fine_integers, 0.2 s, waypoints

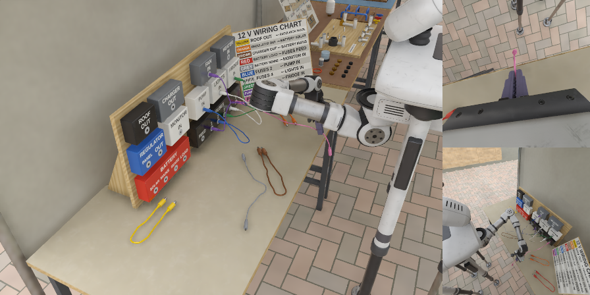R 459 -250 43, -27 1 -96, 4 100 0, 3. Base. Camera 145 1166 1051, 39 -69 -61, -88 -46 -4
45904,-24964,4264,-600,-28677,-87,315,0,0,0

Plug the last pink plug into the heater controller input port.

45940,-24874,6559,-842,-28499,-158,39,-6,2,0
